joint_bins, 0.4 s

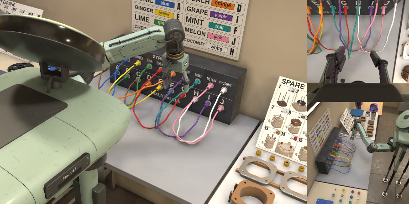R joints -49 111 66 95 -103 -102 -52, 743 -24 234, 25 0 -97, 1 -100 0, 70. Torso joints 619. Base. Camera -378 -583 923, 73 43 -52, 53 -85 4

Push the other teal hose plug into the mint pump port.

103 129 106 172 108 125 102 149 128 128 128 128
